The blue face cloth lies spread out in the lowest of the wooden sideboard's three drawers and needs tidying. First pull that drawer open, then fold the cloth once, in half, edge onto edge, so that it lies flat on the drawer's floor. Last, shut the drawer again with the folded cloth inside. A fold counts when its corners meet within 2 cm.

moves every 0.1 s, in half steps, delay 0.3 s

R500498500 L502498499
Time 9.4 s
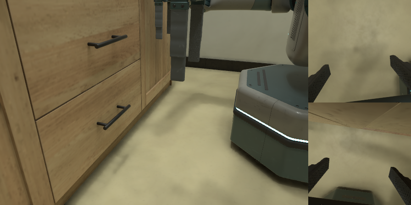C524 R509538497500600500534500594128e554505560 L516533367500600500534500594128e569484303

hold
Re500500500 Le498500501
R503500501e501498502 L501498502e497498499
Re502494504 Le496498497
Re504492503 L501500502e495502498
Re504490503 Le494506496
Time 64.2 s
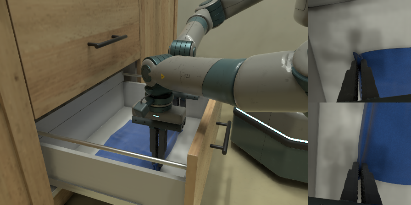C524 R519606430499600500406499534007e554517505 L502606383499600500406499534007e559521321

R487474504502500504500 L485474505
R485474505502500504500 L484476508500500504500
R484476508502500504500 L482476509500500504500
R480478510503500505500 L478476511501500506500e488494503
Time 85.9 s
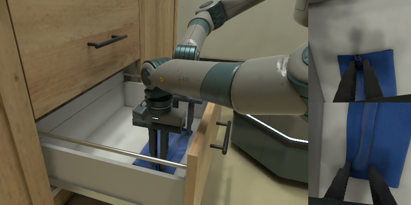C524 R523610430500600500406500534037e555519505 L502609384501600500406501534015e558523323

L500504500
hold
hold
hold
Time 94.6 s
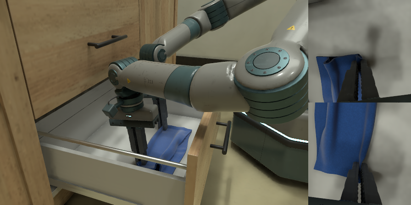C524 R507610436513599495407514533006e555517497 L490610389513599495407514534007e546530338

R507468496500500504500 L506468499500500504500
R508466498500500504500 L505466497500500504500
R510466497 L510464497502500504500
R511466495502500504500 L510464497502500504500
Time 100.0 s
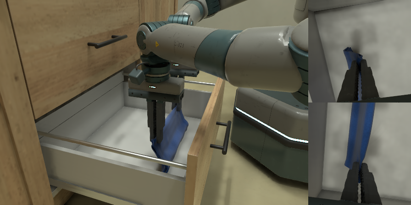C524 R517589433501600500406501534006e550508510 L500589385501600500406501534007e555516320

R478520509 L475522508
R478522509 L476522510499500503500
R477522511 L476524510
R477522511 L476522510
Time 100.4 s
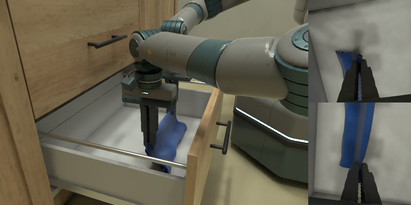C524 R513593434501600500406501534006e550509509 L496593386501600500406501534007e553520324

R474522511 L476522510
R474522511 L475522508
R474522511 L478524509
R477522511 L479522508
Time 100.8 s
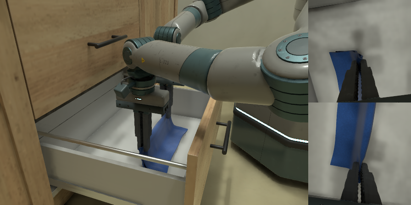C524 R509598436501600500406501534006e551511507 L491598388501600500406501534007e551523328

R480520510 L479520508
R482518509e504502485 L480518505
R483518506 L484516503
R485516505 L486514503
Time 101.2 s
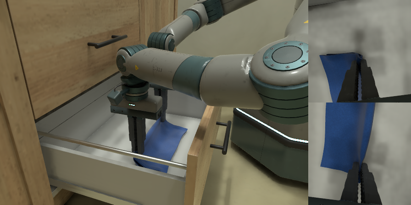C524 R504602438501600500406501534006e552513504 L487603390501600500406501534007e549527332

R489514505 L490512503
R493510504 L492508502
R495506503 L494506501
hold
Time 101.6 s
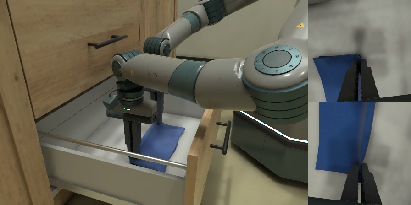C524 R501606438501600500406501534006e553514501 L484606391500600500406500534007e548529335

R499500503
hold
hold
R499498503501500502514 L497498499500500500513
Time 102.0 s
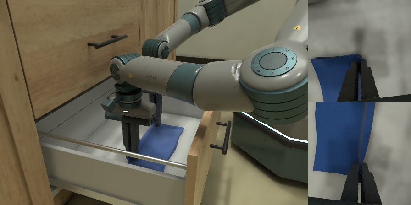C524 R500608439500600500406500534006e553514500 L483608391500600500406500534007e547530337

R497498504501500502529 L497498499500500500528
R496496502 L496498502
R496496502500500500514 L497496504500500500514
R496494500 L497494504
R496494502 L499492503
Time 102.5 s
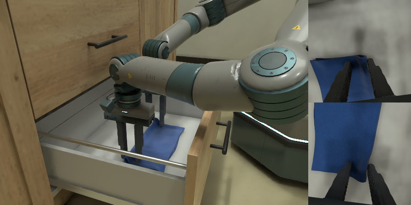C524 R500608439500600500406500534035e553514500 L483608391500600500406500534035e547530337

R498492501 L499492503
L498492501
R500490500 L496490502
R500486500 L496486502
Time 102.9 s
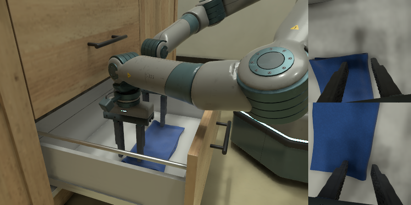C524 R499607439500600500406500534049e553514500 L482607391501600500406501534049e547530337

R500480500 L499480503
R500476500 L501476502
R504468498 L504468498
R506462499 L507462496
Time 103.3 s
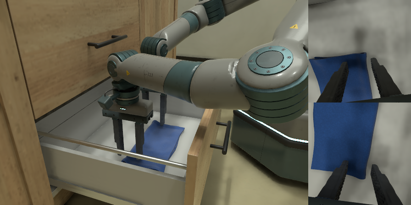C524 R499606439500600500406500534049e553513500 L481606392501600500406500534049e546529337

R510456497 L513456494
R514450497 L517450494e502474477
R519446497 L522444491
R522442500e487470529 L527440491
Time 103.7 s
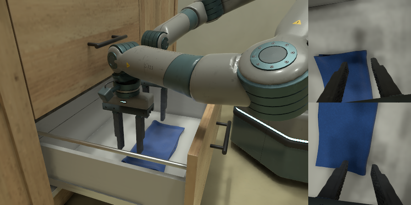C524 R499600439500600500406500534049e552511502 L482600391500600500406500534049e546527336

R526440498 L529440490
R529440499 L531442491500500500500
R530444501 L531444490
R530448503 L529446490
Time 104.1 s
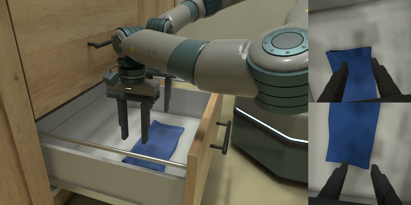C524 R503590439499600500406499534049e550507507 L486590390500600500406500534049e547522331

R528454507 L526452489
R525460510 L522458491
R520468513 L517468494
R516478514 L512478497
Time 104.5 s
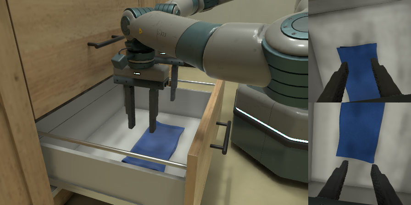C524 R508581439499600500406500534049e548502513 L492580388500600500406500534049e549517326

R510488511
hold
L502496499
R501498502
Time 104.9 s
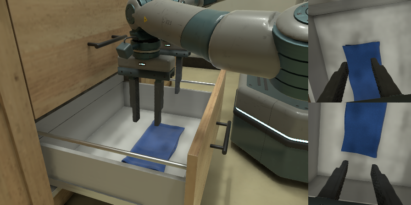C524 R511575441500600500406500534049e547499517 L494575387500600500406500534049e550513323

hold
L500498500
hold
R500494500 L500494500
R500484500e499482498 L500484500e498486501
R500470500e499468498 L500470500e498470501
R503454501e500456500 L500456500e498458501
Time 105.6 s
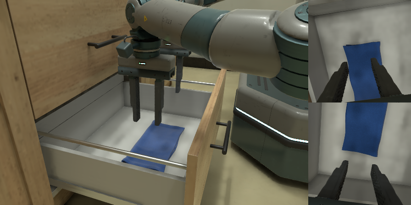C524 R512575442500600500406500534049e547499518 L495575387500600500406500534049e550513323

R503444501e500452500 L503444501e498454501
R500442500e500450500 L503442501e498452501
R500446500e499452498 L500444500e498452501
R500450500e499454498 L500450500e499454503
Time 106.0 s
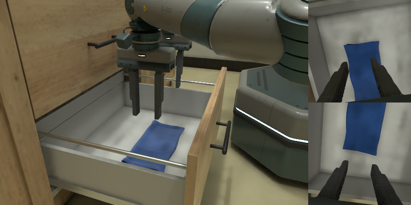C524 R512569442500600500406500534049e547494518 L494569387500600500406500534049e550508323

R503452501e502454499 L500450500e499456503
R503450501e502454499 L503450501e501454502
R503448501e502452499 L503448501e501452502
R500446500e501450497 L501446502e498450501
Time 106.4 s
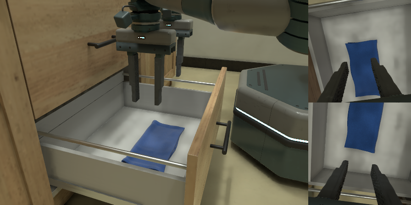C524 R512560442500600500406500534049e547485518 L494560387500600500406500534049e549499322

R500450500e501452497 L500448500e498452501
R500450500e499454498 L500450500e498454501
R500454500e502458499 L502454499e501458502
R500454500e501458497 L501454502e501456502
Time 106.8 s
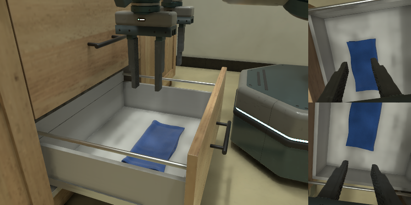C524 R512550442500600500406500534049e547475519 L495550387500600500406500534049e549490322

R503462501e503460496 L501462502e502458504
R503474501 L500474500
L502488499
hold
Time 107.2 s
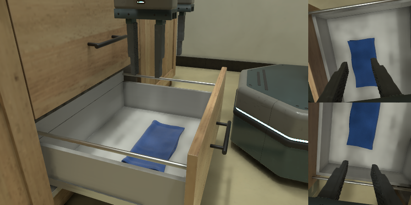C524 R512542442500600500406500534049e547467518 L494542387500600500406500534049e549482322

hold
hold
hold
hold
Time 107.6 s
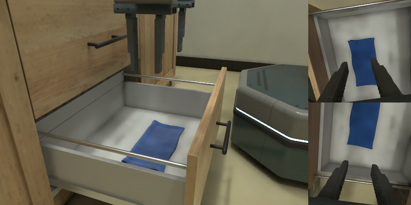C524 R512540442500600500406500534049e547464518 L495540387500600500406500534049e550478323

L508496498
L516498497
L528500493
L539502492500500500491
L555504489
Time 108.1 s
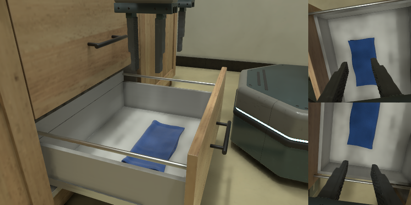C524 R512540442500600500406500534049e547464518 L495540387500600500406500534049e550478322

L567508483
L577510480
L585510478500500500492
L591510482
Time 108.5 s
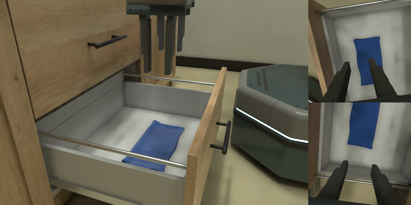C524 R512540442500600500406500534049e547464518 L505541384500600500406500534040e555474316

L594512483
L592516484
L592520484
L589528481
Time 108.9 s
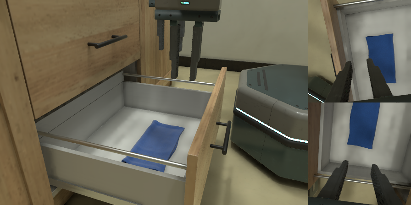C524 R512540442500600500406500534049e547464518 L518544381499600500406499534032e561467310

L586534480
L582542480501500502500
L576548483504500507500
L565556488506500513500
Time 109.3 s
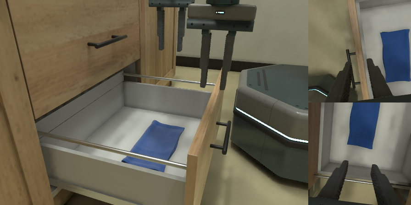C524 R512540442500600500406500534049e547464518 L535548378499600500406500534032e567456304

L555562493508500521500
L539560503511500526500
L527554509510500531500
L516544514510500531500
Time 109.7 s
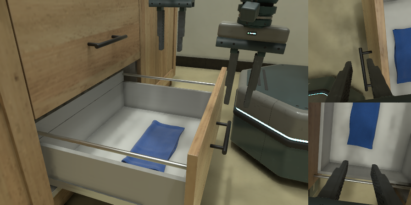C524 R512540442500600500406500534049e547464518 L548558375494600502406493534032e570449302

L508538516512500530500
L503532516511502528500e553550494
L503530514510502524500e573556491
L502528513508500525500e590562492
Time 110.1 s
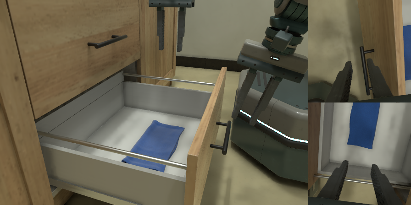C524 R512540442500600500406500534049e547464518 L552568376476597508409474533032e574454301

L500530513509498527500e598568496
L499530521510498531500
L499534525511500532500e626582512
L501534529510500535500
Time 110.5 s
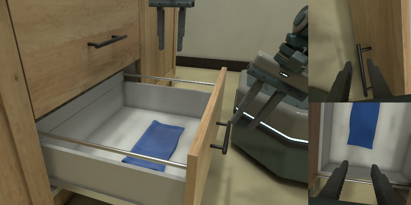C524 R512540442500600500406500534049e547463518 L553574379461591515415458531032e585463300

L501534529510500535500e648584534
L501530533511500532500e647580546
L500526531510500529500
L501520529508500525500e619560557
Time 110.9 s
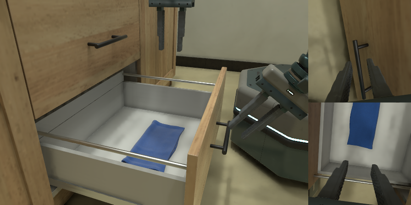C524 R512540442500600500406500534049e547464518 L552582384442578521426438527032e613481303

L502514521507500519500e594546552
L502510517506500513500
L501506511e542522526
hold
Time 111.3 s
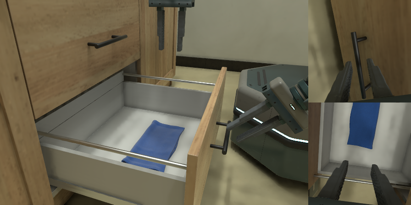C524 R512540442500600500406500534049e547464518 L552586389431568525436427523032e631491310

hold
hold
L498502501
L495506503e506512513
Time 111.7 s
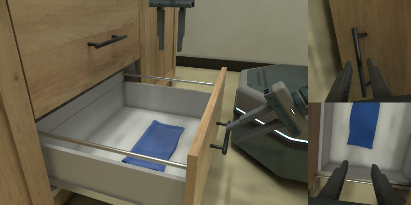C524 R512540442500600500406500534049e547464518 L553587391428565526439424522032e641495316

L487510506
L482512509e503524521
L480516510
L481518511
L484516508e503524521
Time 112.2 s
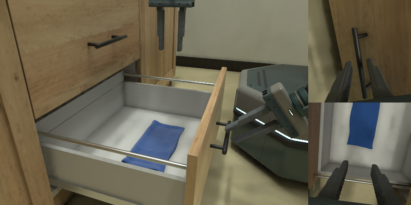C524 R512540442500600500406500534049e547464518 L552588391428565526439424522032e642497317

L487510506
hold
hold
hold
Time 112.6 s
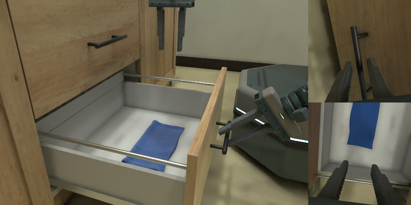C524 R512540442500600500406500534049e547464518 L548592393428564526439424522032e641501321

L500498500498500501468
hold
hold
hold
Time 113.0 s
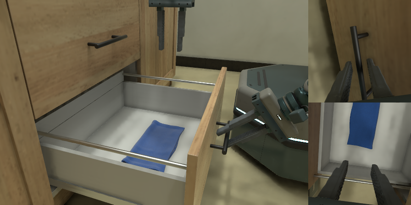C524 R512540442500600500406500534049e547464518 L547592393428565526439424522032e642502322

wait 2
L498498501
L495500503e507508510
L488500503
L483500506e502514513
L477500507
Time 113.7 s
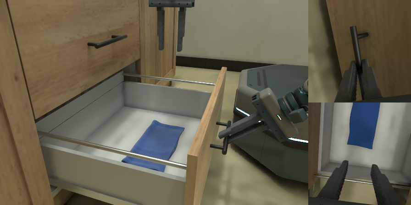C524 R512540442500600500406500534049e547464518 L547592393428565526439424522012e642502322

L471500510e488520512
R500498500 L464500513e486524516
L457500517e484528521
L449498518e477532522
